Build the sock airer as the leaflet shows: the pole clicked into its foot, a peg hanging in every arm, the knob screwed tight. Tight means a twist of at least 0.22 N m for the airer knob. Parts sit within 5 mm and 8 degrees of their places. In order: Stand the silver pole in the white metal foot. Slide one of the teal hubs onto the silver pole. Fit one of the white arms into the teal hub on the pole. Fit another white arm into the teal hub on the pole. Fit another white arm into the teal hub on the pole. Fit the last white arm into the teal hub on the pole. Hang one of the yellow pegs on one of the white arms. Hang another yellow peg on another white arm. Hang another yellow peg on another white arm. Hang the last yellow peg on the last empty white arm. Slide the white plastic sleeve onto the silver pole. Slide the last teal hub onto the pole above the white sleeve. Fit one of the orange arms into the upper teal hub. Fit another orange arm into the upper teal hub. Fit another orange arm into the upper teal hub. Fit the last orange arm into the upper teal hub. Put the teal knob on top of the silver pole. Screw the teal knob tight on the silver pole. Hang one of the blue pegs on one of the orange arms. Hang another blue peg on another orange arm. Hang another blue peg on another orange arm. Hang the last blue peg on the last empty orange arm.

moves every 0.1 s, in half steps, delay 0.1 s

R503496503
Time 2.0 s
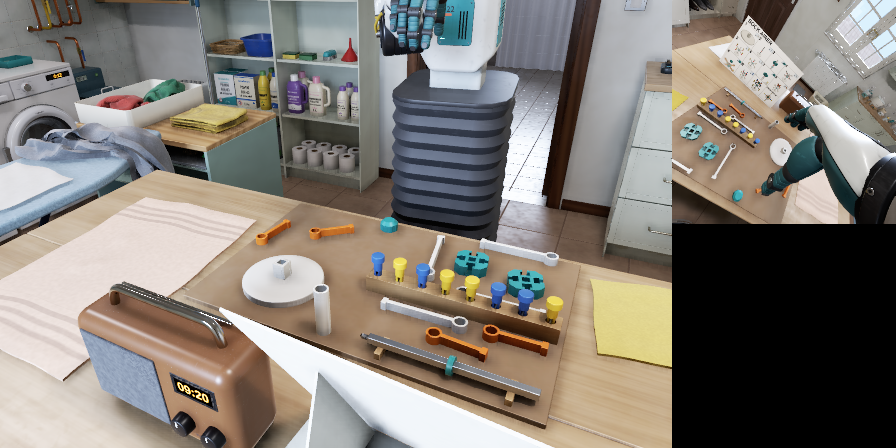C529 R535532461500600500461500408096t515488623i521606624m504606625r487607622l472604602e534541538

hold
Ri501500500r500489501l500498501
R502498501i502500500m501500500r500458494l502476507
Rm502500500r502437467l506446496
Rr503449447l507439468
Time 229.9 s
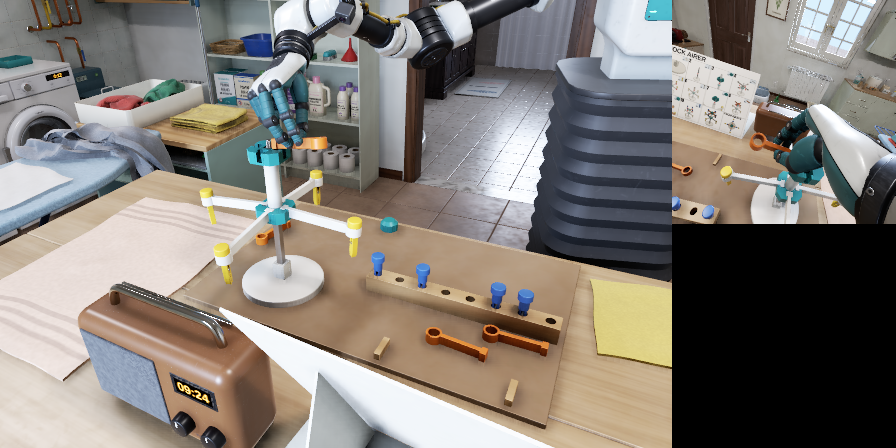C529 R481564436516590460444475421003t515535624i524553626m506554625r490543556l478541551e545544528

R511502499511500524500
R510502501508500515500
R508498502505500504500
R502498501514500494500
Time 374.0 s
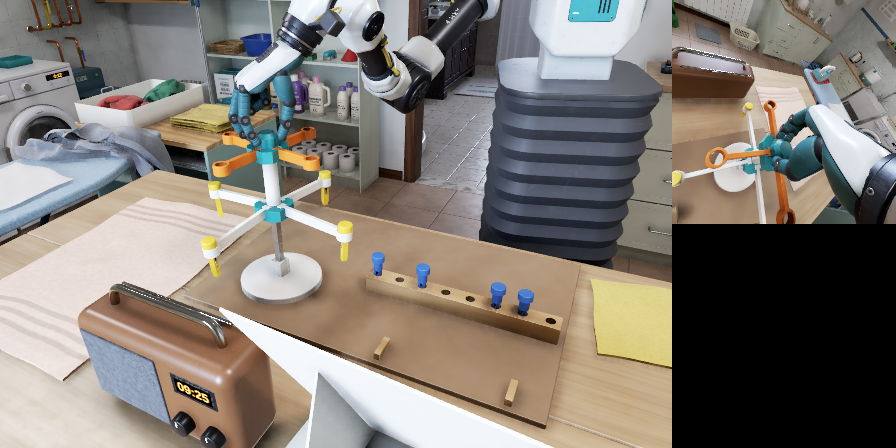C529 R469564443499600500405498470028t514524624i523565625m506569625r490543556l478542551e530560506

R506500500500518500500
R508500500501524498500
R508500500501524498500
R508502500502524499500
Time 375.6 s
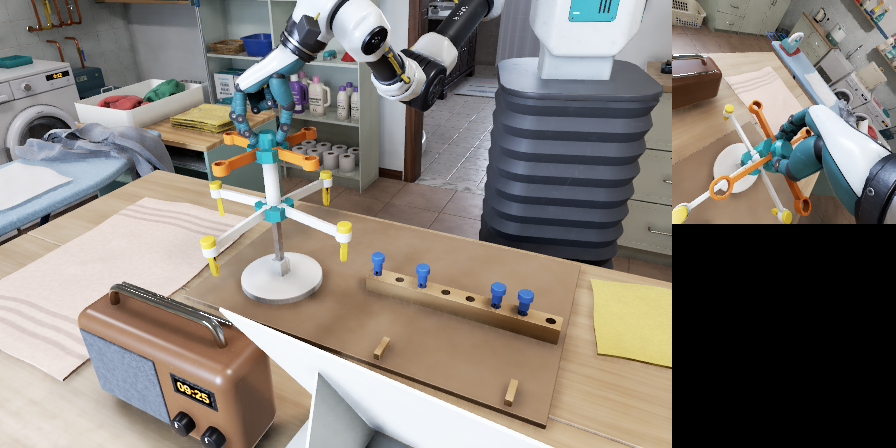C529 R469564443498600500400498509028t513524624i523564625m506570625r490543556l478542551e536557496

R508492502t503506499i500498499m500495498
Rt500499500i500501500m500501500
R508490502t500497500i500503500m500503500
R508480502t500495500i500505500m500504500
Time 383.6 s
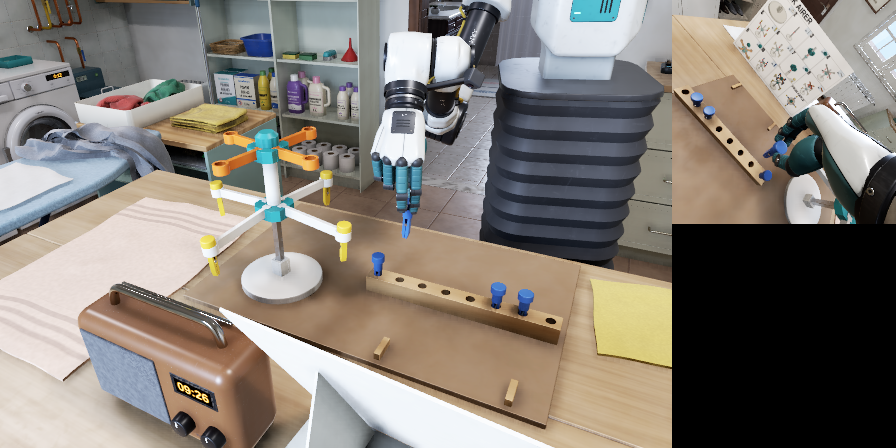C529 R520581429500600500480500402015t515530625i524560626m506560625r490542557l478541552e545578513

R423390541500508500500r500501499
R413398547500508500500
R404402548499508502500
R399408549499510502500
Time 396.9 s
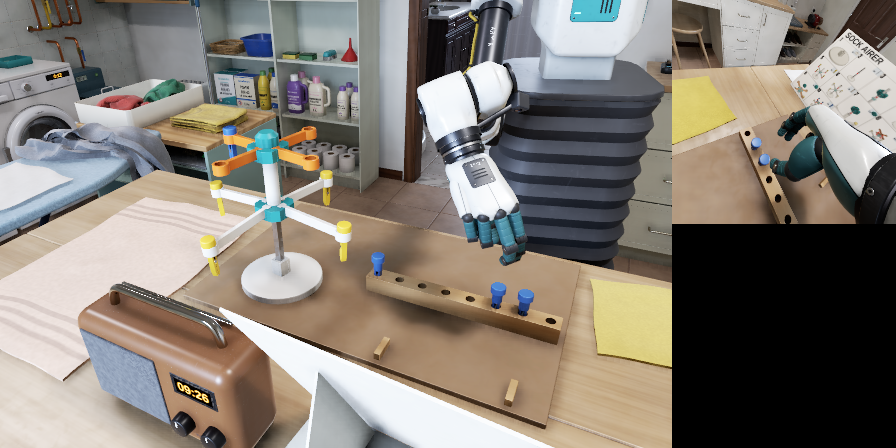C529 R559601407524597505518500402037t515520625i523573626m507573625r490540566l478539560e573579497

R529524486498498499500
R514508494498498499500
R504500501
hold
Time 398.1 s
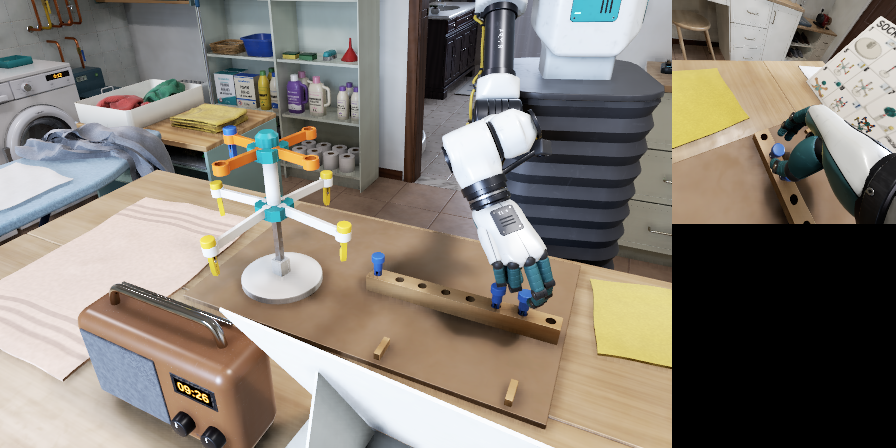C529 R566615406524597505520500402037t515520625i523573626m507573625r490540566l478539560e578581499

hold
R502496501
hold
hold
hold
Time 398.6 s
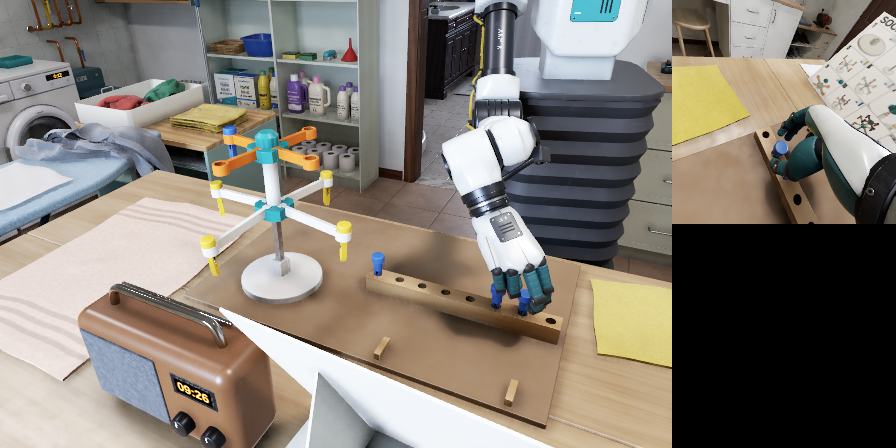C529 R566617406524597505520500402037t515520625i523573626m507573625r490540566l478539560e578582499

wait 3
Rt500506500i501494500m500495500
hold
Rt500506500i500494500m500495500
Rt500505500i500493500m500495500
Rt500505500i500494500m500495500
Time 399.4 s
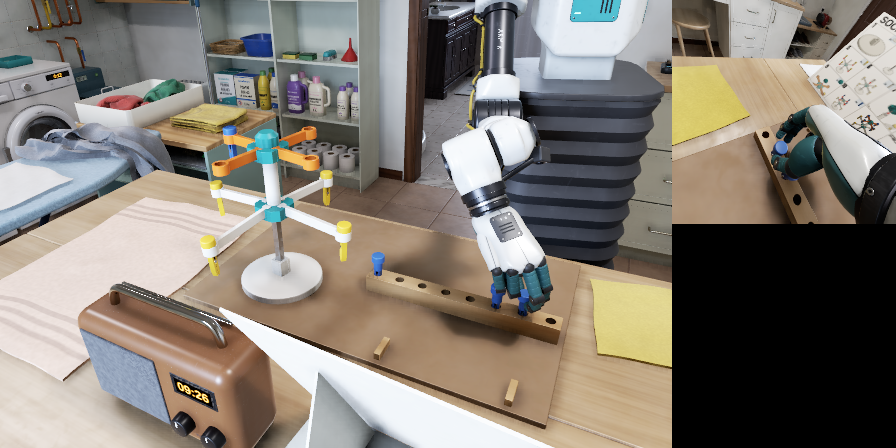C529 R566617406524597505520500402024t515527625i524566626m507567625r490540566l478539560e578582499

Rt500505500i500493500m500495500
Rt500505500i500493500m500494500
Rt500500499i500498500m500497500
Rt500506498i499497499m500498499
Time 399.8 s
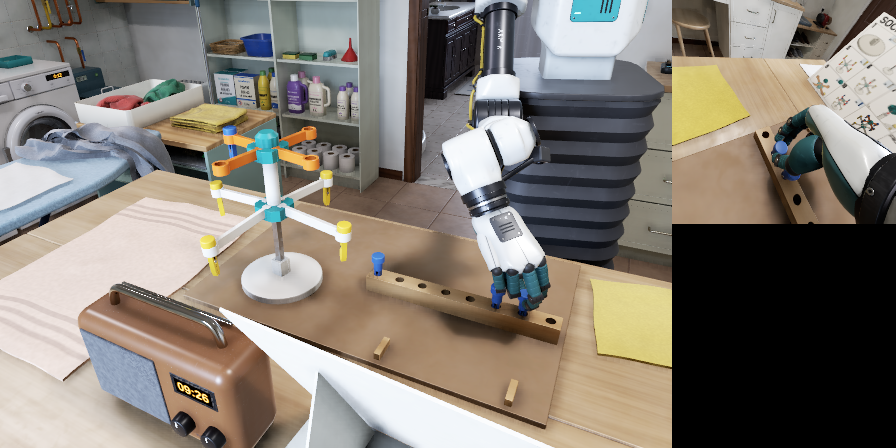C529 R566617406524597505520500402017t515529625i524560627m507562626r490540566l478539560e578582499

R501498502t501512497i499496498m499497498r500500497l501500498
Rt501516495i499494497m499495497
Rt501514496r500500497l501500497
R502496501t501514496i498492497m500493497r500500497l501500497
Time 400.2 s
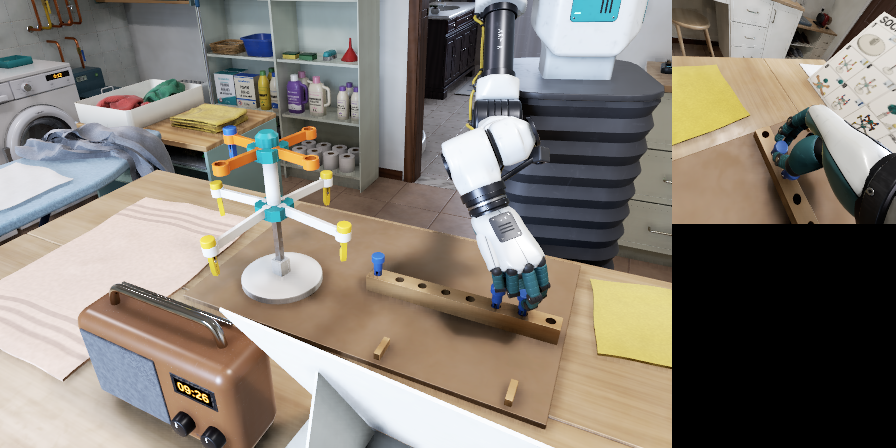C529 R566617406524597505520500402014t515532624i524560625m506562625r490540563l479539557e577582499

R502494501r500500497
R502478501i498492498r500500497l500500498
R504458501r500500497l500500498
R501444502500502500500
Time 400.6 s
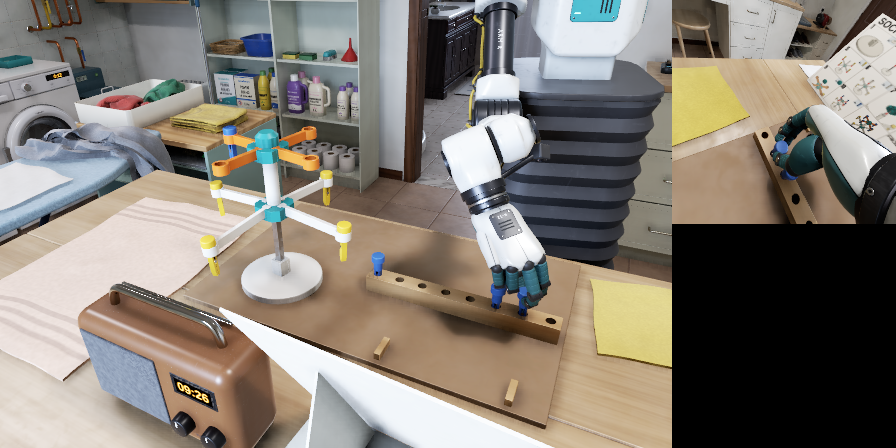C529 R566613406524597505520500402015t515532624i524560626m506562625r490540560l479539554e577581499

R499436504500506500500r500501497l500501498
R484420505500514500500
R467402507501522502500
R439394515501532502500r500501499l500501499
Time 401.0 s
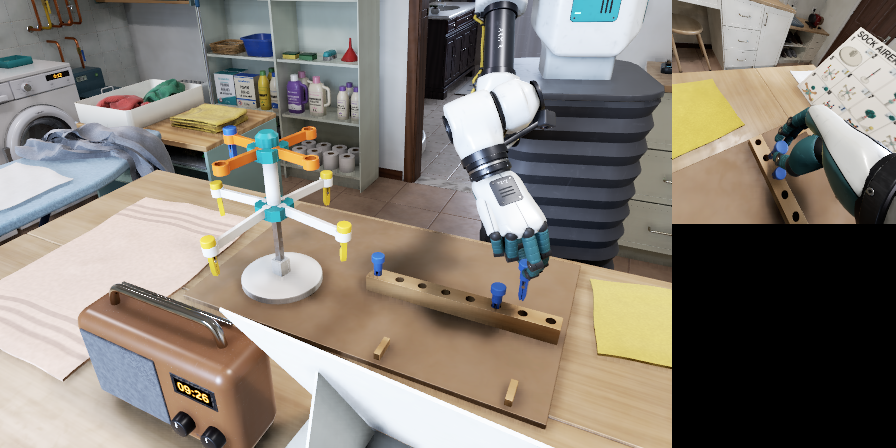C529 R562598407523597503511500401014t515532624i524560626m506562625r490540557l479540552e576580497

R420396522500540500500
R404404527500546500500
R398412525502550501500r499501499l500501499
R397420521501552502500
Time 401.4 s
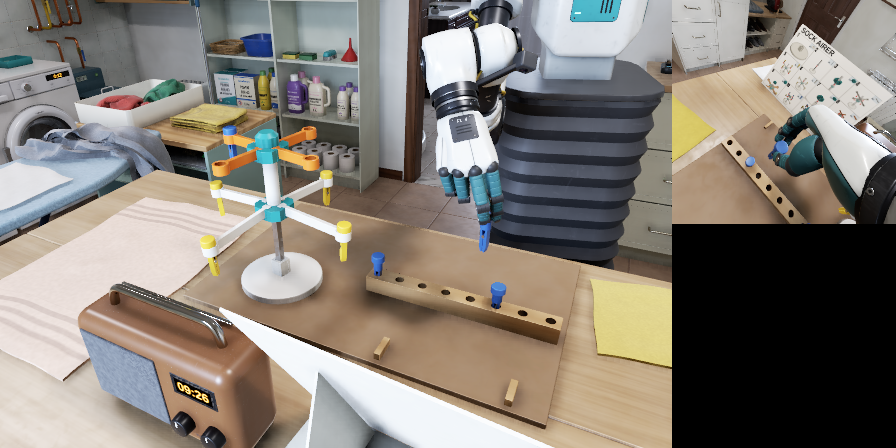C529 R543579411523597495480500402014t515532624i524560626m506562625r490541557l478541551e564576497

R394424518501556502500
R393430522499558502500
R388434524499560502500
R386436526501560502500
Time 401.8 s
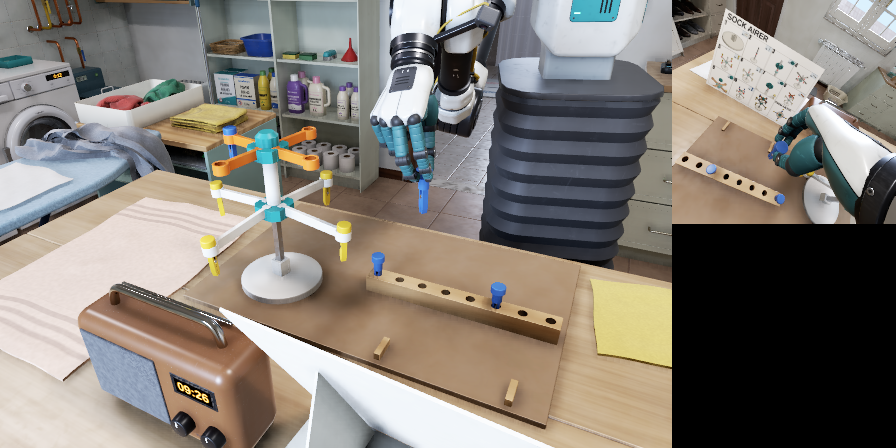C529 R520565415518597487442500419014t515532624i524560626m506562625r490542556l478542551e552570496

R388436524501560502500
R388438524501558502500
R385438521501558502500
R385444519501556504500
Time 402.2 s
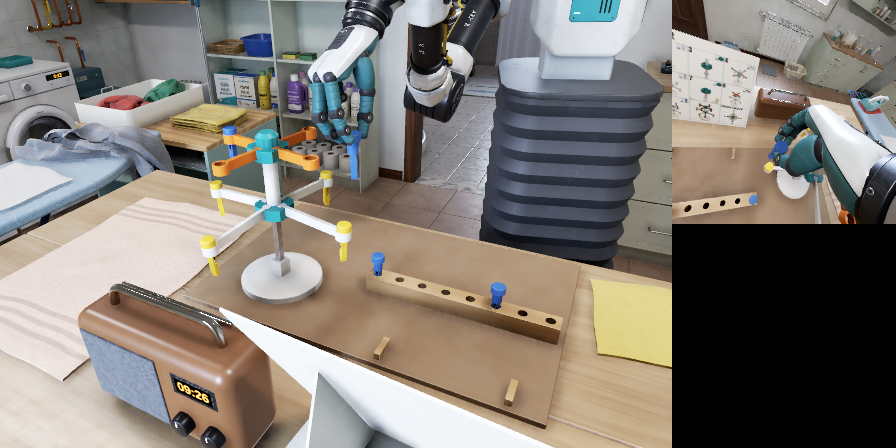C529 R496553419511598481414500449014t515532624i524560626m506562625r490542556l478542551e542559492

R385448519501554504500
R388456518501548502500
R386458518501546502500
R390466519499540502500
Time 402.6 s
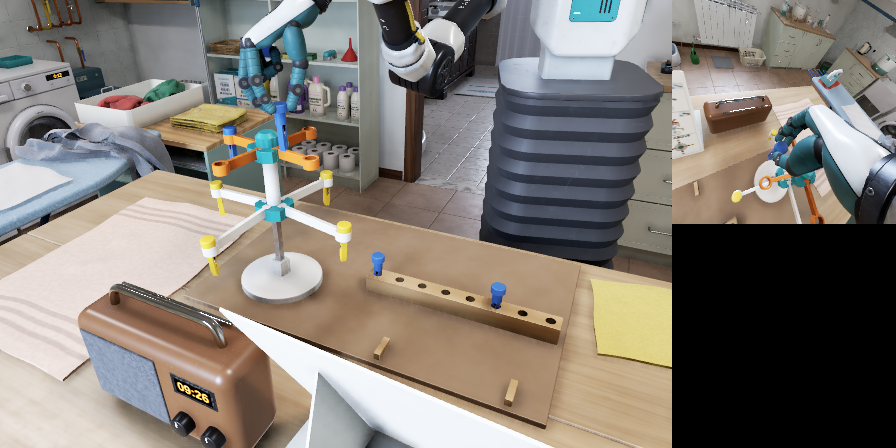C529 R471543423503598479401500483014t515532624i524560626m506562625r490542556l478542551e536544487

R400478520499530504500
R426502515501520504500
R455524511501514502500
R482536503
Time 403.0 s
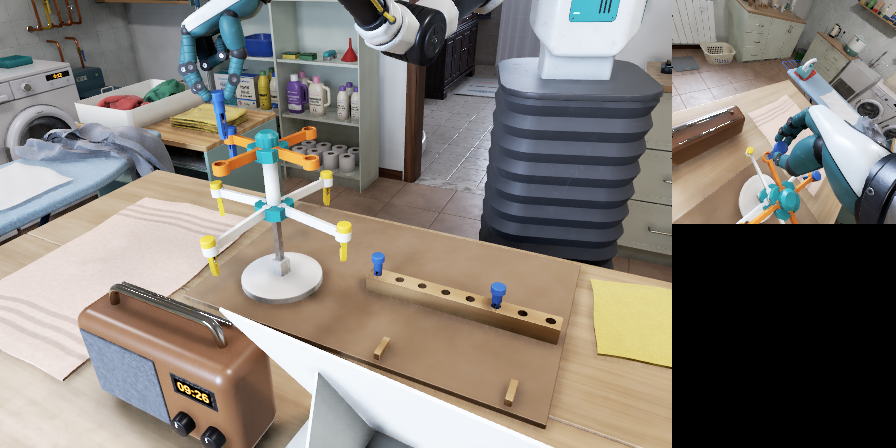C529 R454543426499598479400499500014t515532624i524560626m506562625r490542556l478542551e532534486

R498534501
R504520501
hold
hold
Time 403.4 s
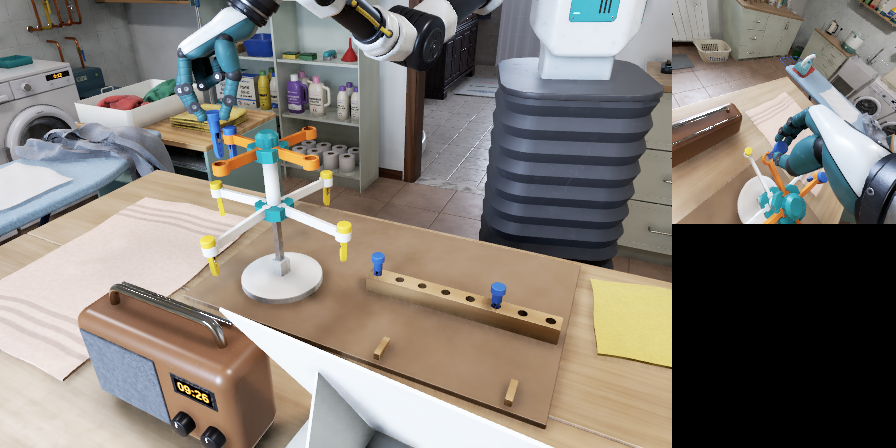C529 R453549426498598479400498501014t515532624i524560626m506562625r490542556l478542551e532537487

hold
hold
hold
R506496502
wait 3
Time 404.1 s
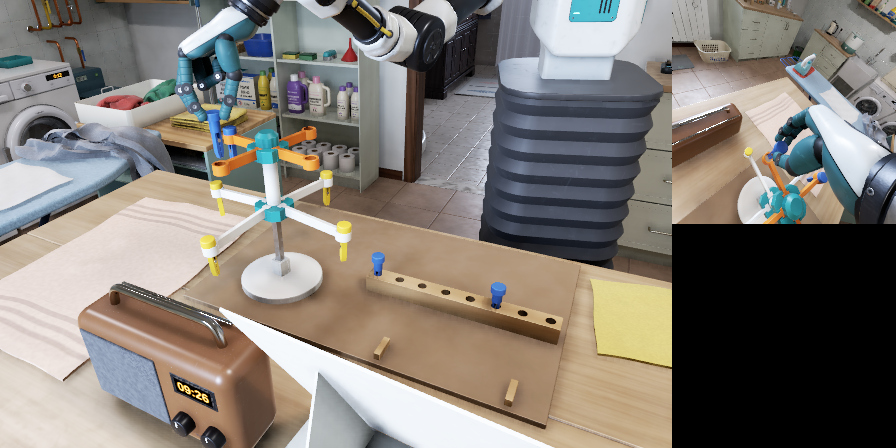C529 R454549426498598479400498501014t515532624i524560626m506562625r490542556l478542551e532537487

R503500503
R506504502503500503500
R506506502
R506508502501500502500
R503508503
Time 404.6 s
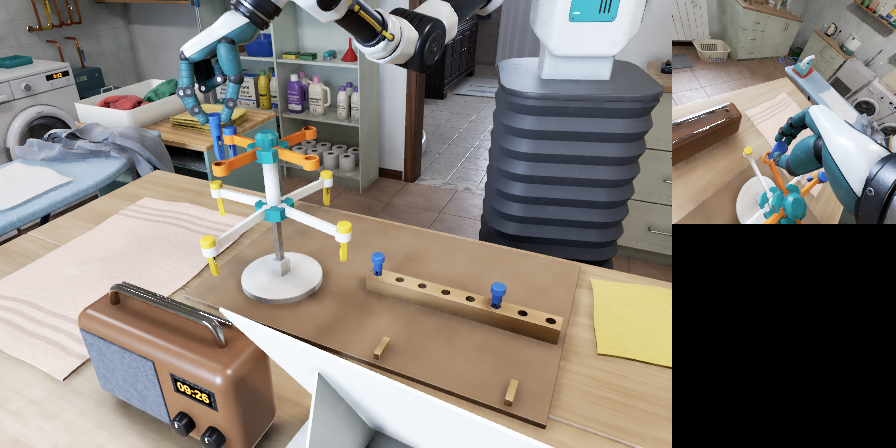C529 R454550426497598481400497501014t515532624i524560626m506562625r490542556l478542551e532538487

R503508503497500503500
R505508506
R505510506497500503500
R505508504497500503500
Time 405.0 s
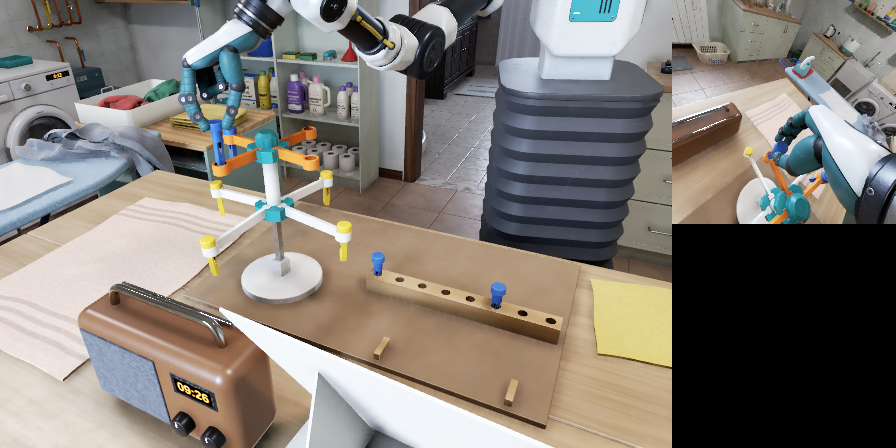C529 R454553427495598480400495501014t515532624i524560626m506562625r490542556l478542551e532542489

R505508504497500503500
R503508503495500503500
R503508503495500503500
R503508503497500503500
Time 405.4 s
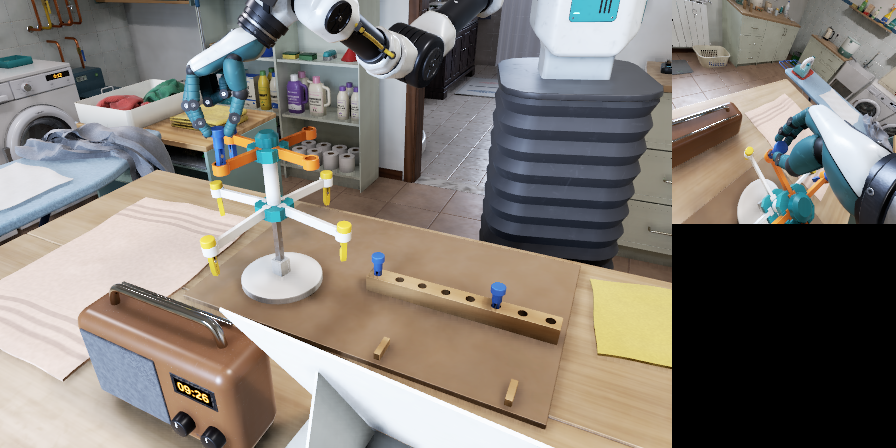C529 R454555427493597477400493501014t515532624i524560626m506562625r490542556l478542551e532546491

R505506504497500503500
R505508504497500503500
R503508503497500503500
R503508503
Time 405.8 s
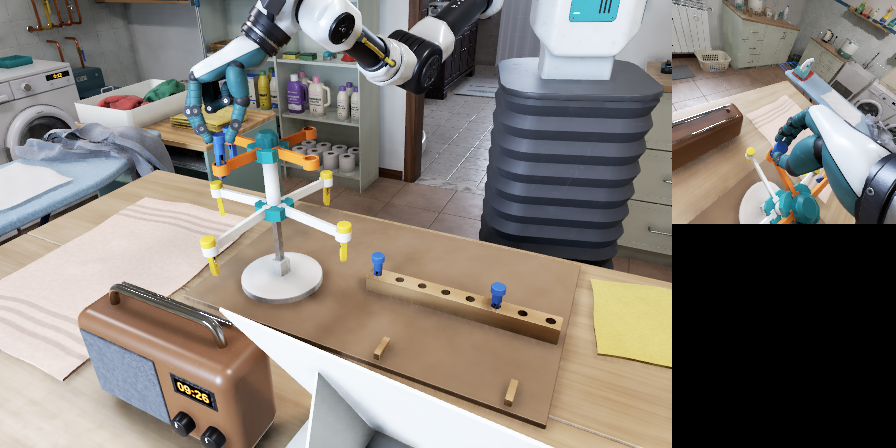C529 R454558427491596475400491501014t515532624i524560626m506562625r490542556l478542551e532549493

R503508503498500501500
R504508501498500501500
R504506501
R504504501
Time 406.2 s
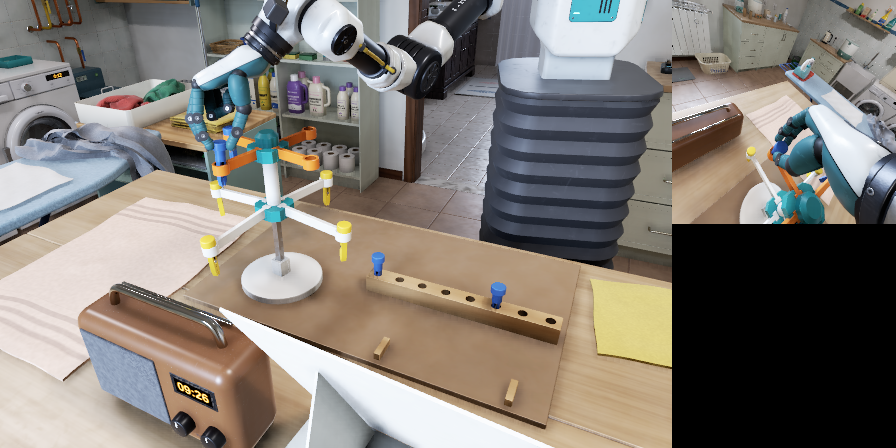C529 R454560427490596473400490501014t515532624i524560626m506562625r490542556l478542551e532551495

R505504504502500499500
R503502503505500497500
R502502501506500494500
R501506498509500492500
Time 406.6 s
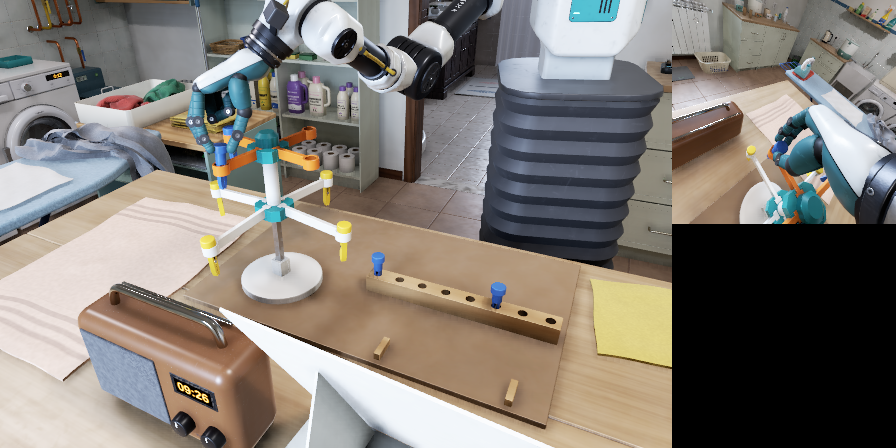C529 R454561427491596475400491501014t515532624i524560626m506562625r490542556l478542551e533550494

R501512498511500493500
R503496503498500501500t502513497i498491497r500501500
hold
hold
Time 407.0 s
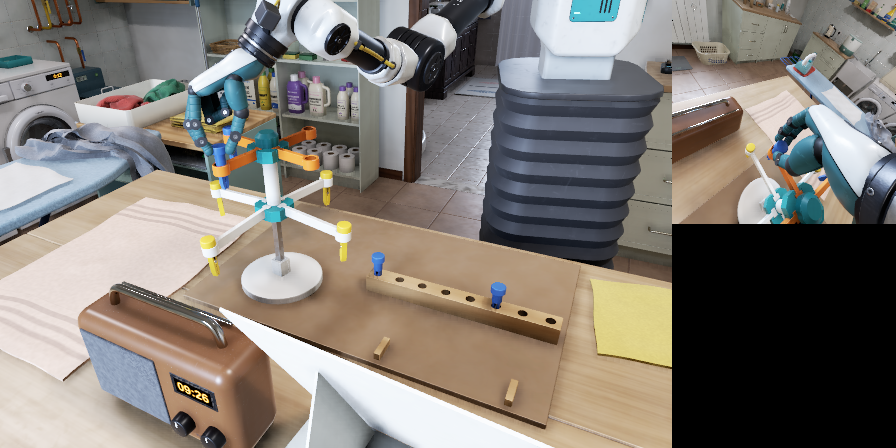C529 R454561427493597476400493501014t515532624i524560626m506562625r490542556l478542551e532549493

hold
hold
hold
R504496501
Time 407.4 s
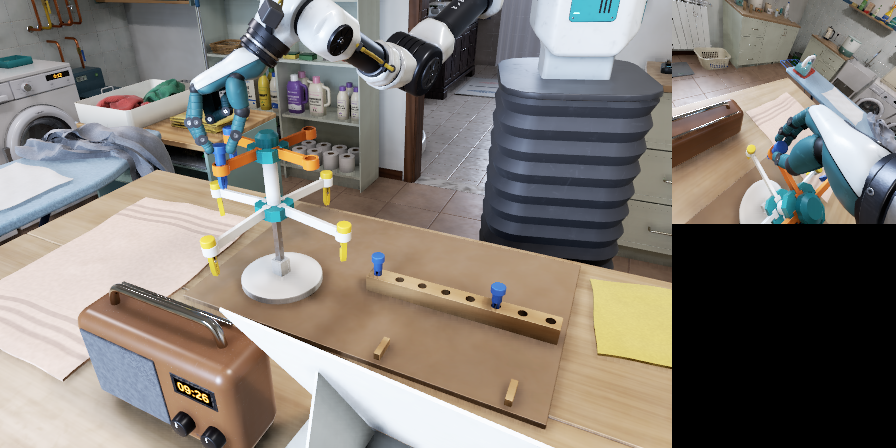C529 R454561427493597476400493501014t515531625i524560626m506562625r490543556l478542551e532549493

R502496499
R501496498
R504496499
R508496502
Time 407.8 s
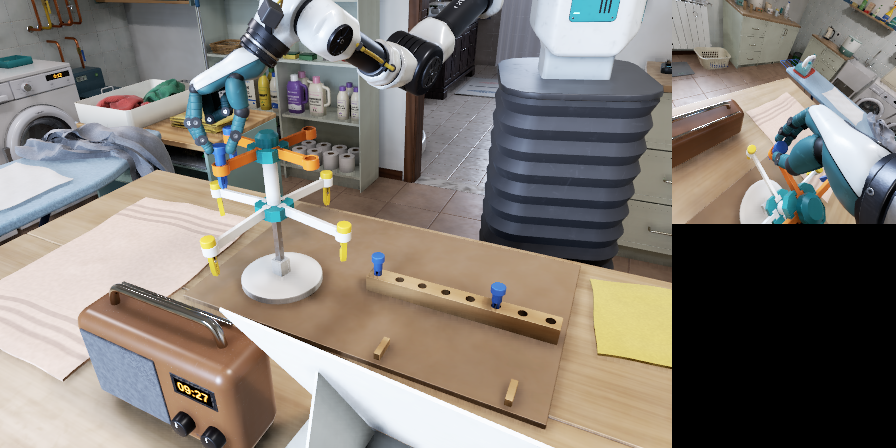C529 R454561426493597476400493501014t515531625i524560626m506562625r490543556l478542551e533548493

R507496504
R506496508
R502496507
R498496506
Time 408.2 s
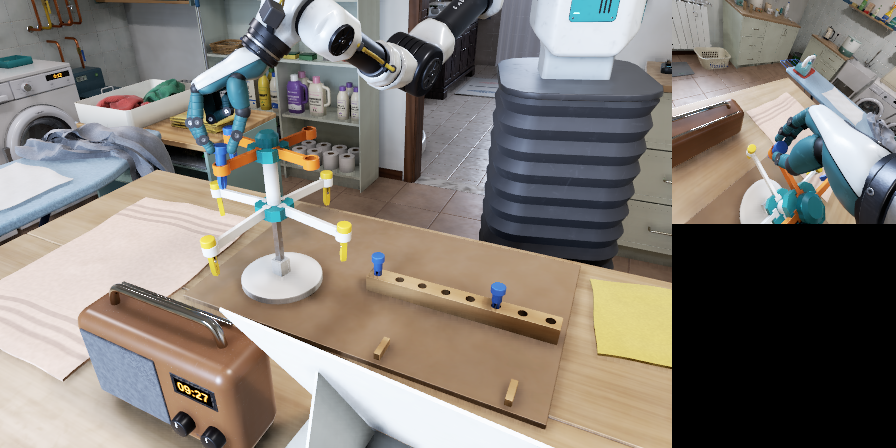C529 R454561427493597476400493501014t515531625i524560626m506562625r490543556l478542551e532549494

R498496501
R498496499t501514496m500495498
R503496497
R505496497
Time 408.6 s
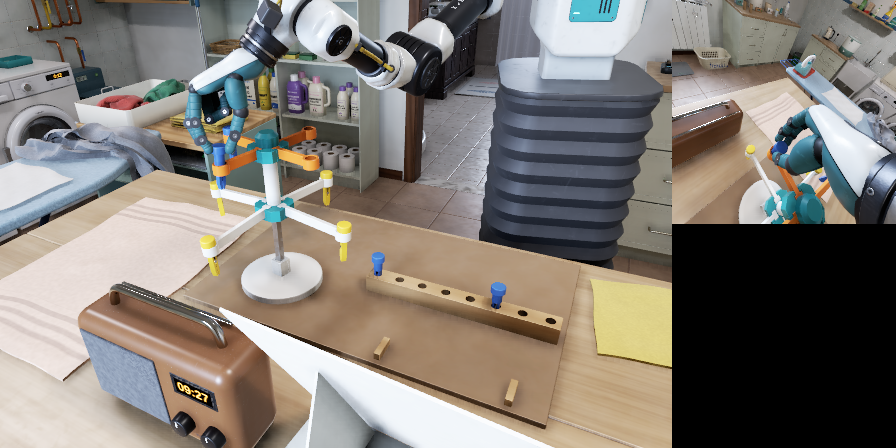C529 R453561427493597476400493501014t515531625i524560626m506562625r490543556l478542551e532549493

R506498500
R505498504
hold
hold
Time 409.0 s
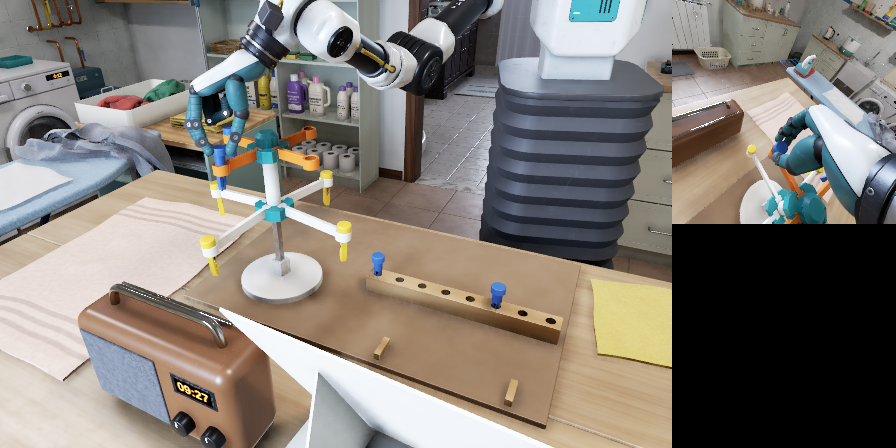C529 R454562427493597476400493501014t515531625i524560626m506562625r490543556l478542551e533549493

R503494503
hold
hold
R503498503502500499500
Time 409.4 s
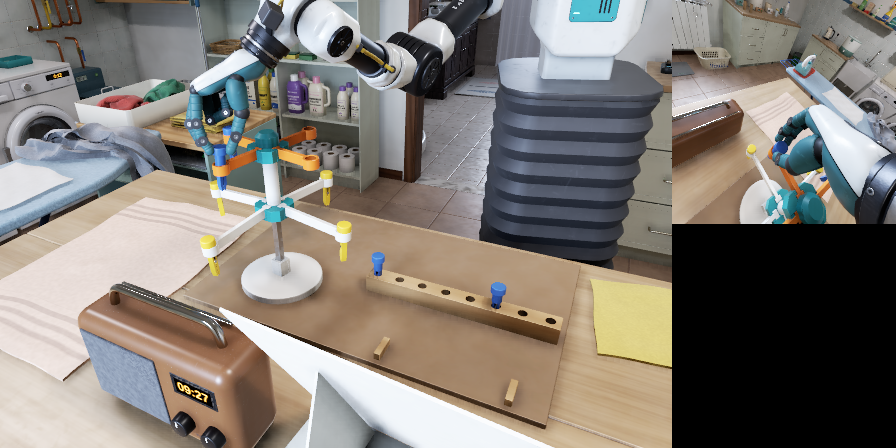C529 R454561427493597476400493501014t515531625i524560626m506562625r490543556l478542551e533549493

R502502501510500495500
R502504499511500493500
R502506499
R502506501502500499500
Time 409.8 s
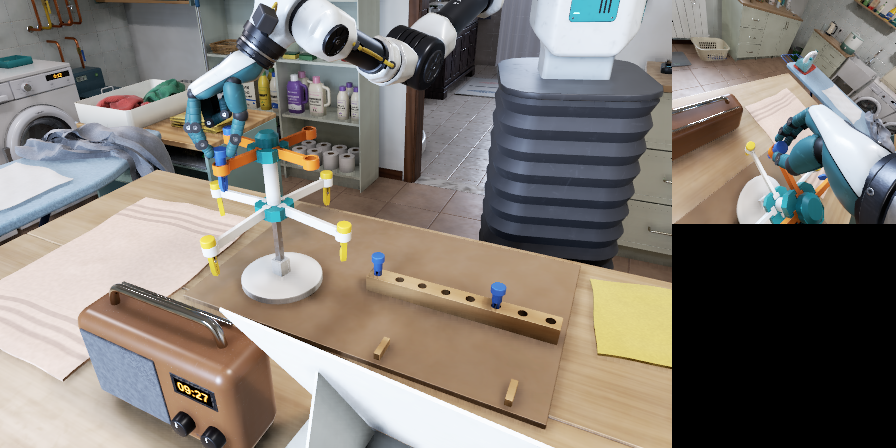C529 R454563426497598481400497501014t515531625i524560626m506562625r490543556l478542551e533545490

R504506501
R504504501
hold
hold
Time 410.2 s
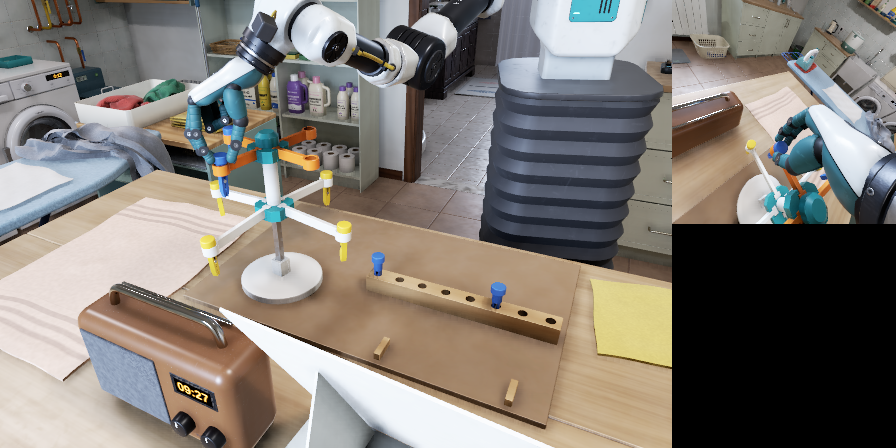C529 R454565426497598482400497501014t515531625i524560626m506562625r490543556l478542551e533546490

hold
R503494503t500508498i499495498m500497499
Rt500501500i500499500m500499500
R503494505t500498500i500502500m500502500
Rt500496500i500504500m500504500
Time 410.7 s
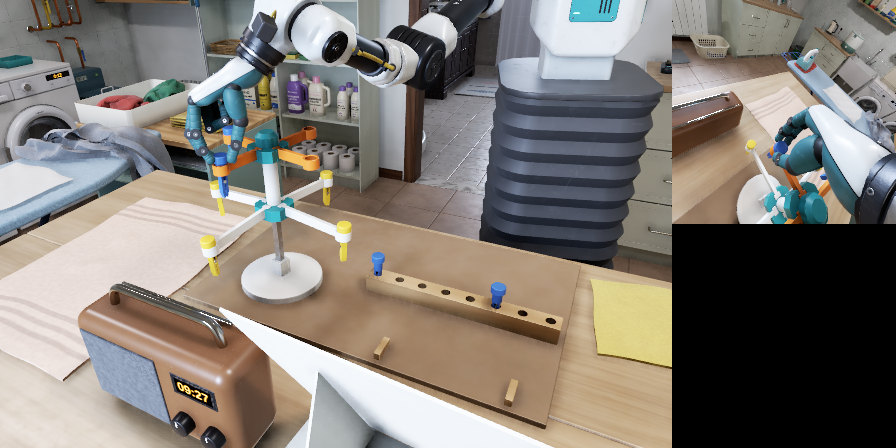C529 R454565426497598482400497501016t515530625i524560626m506562625r490543556l478542551e533546490

R503494503t500492500i500511500m500510500r500499502l500499501
Rt500490500i500513500m500512500r500499504l500498504
Rt500493500i500509500m500506500l501497504
Rt500497499r500499506l501499505
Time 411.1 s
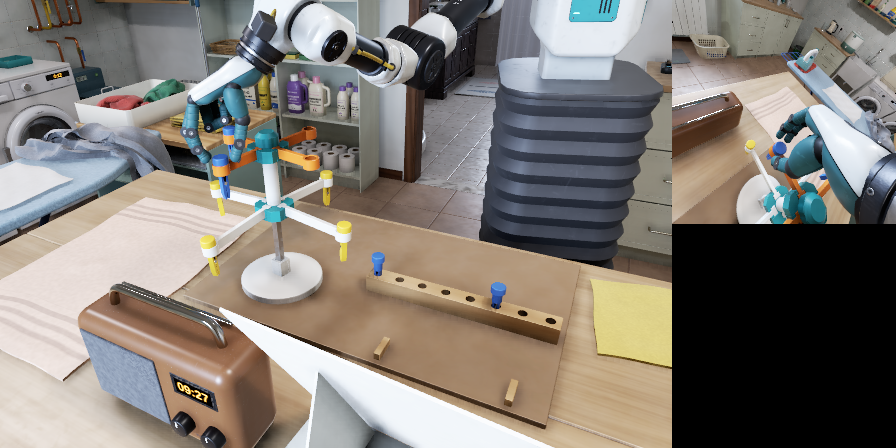C529 R454564427497598482400497501036t515521625i524572626m506573625r490541559l478540553e533546490

hold
Rt501501500i500499500r500499505l500500503
Rr500500502
Rr500500502l500500502
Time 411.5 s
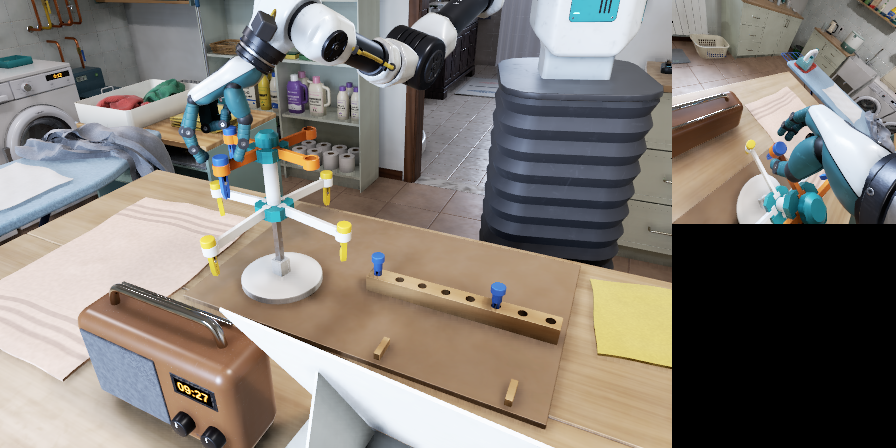C529 R454564427497598482400497501038t515520625i524573626m506573625r490540565l478539558e533546490

hold
hold
R504476501
R504458499499498502500
R518444495500492500500
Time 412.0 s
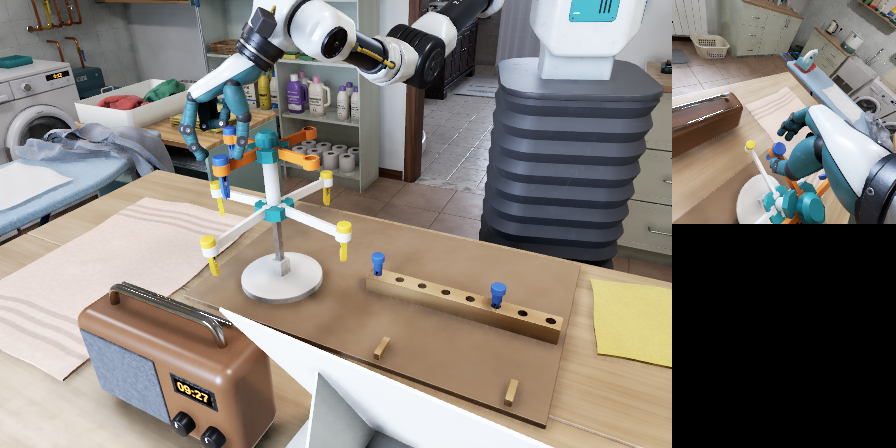C529 R454561426496598482400496500037t515521625i524573626m506573625r490540566l478539559e533544490

R540448493502484499500
R574462491507470498500
R606484488511458499500
R626506486513446498500
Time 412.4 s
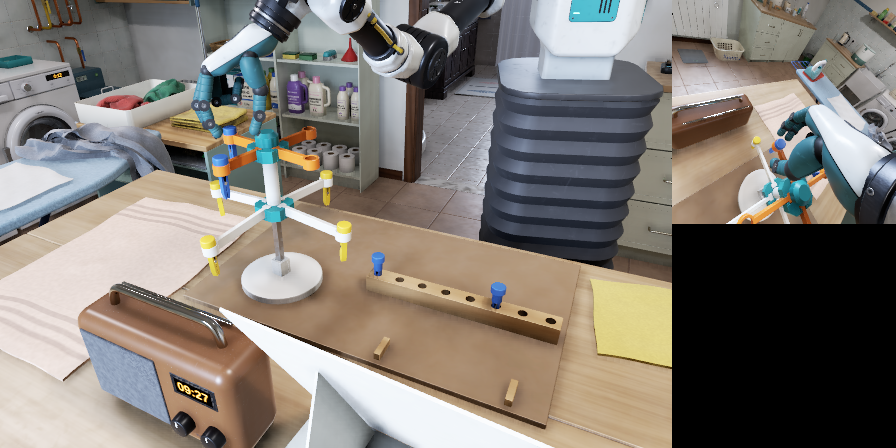C529 R467554424500599485402498481037t515521625i524573626m506573625r490540566l478539559e536548489

R631522483516436496500
R624532483516432495500
R617538481516430495500
R608538481518430495500
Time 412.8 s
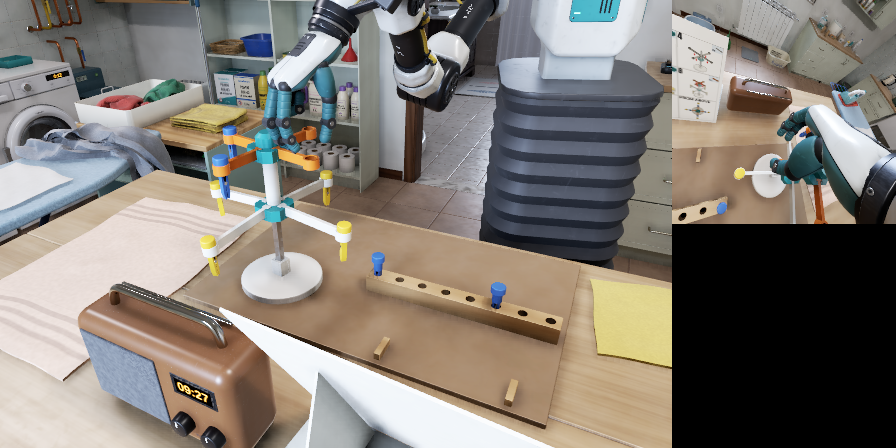C529 R492560421507600498421504439037t515521625i524572626m506573625r490540566l478539559e543558491

R604540480518428495500
R604544481511428497500
R603552483503428497500
R600556487496430499500
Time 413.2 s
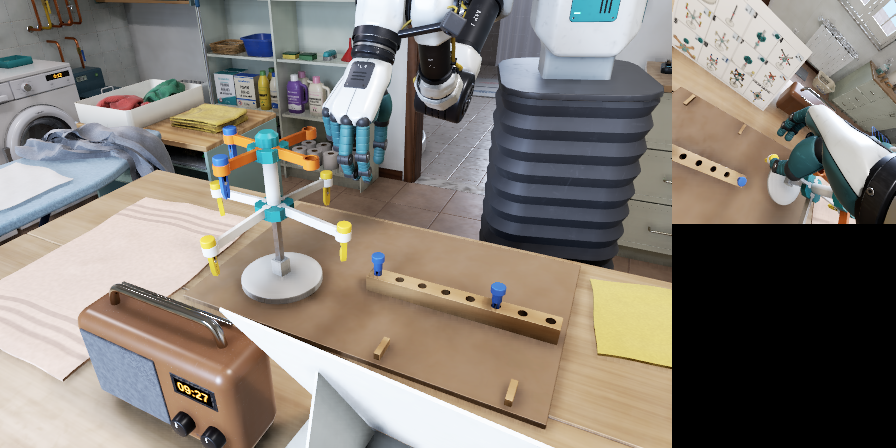C529 R513570417506599510460512409037t515521625i524572626m506573625r490540566l478539559e550564491

R598558486492430500500
R602566487490430499500
R605576490490430499500
R607584493490432499500
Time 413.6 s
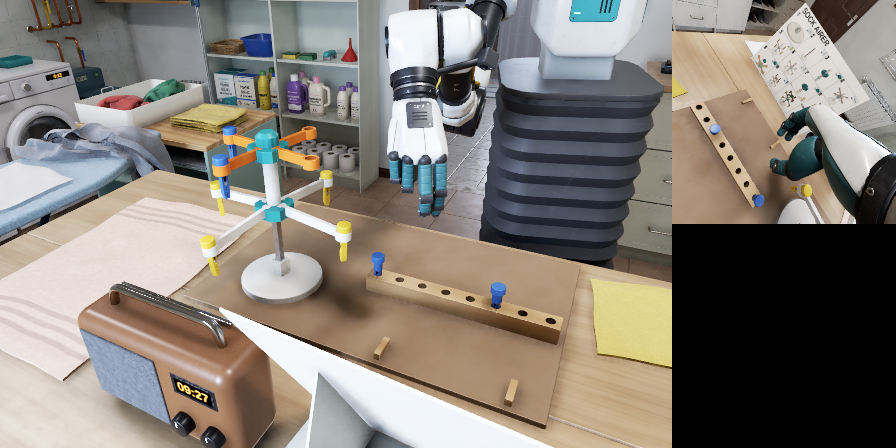C529 R533584414501600506509506401037t515521625i524572626m506573625r490540566l478539559e559574496

R607586493492436500500
R597580492492448500500
R580566491494460500500
R556550494496472501500
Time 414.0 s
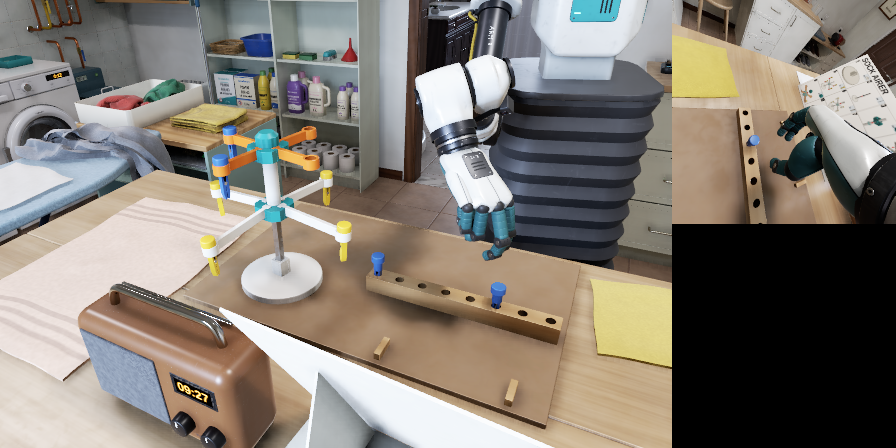C529 R552601411500600501546501411037t515521625i524572626m506573625r490540566l478539559e570579498

R537534497496484499500
R518516501498492499500
hold
hold
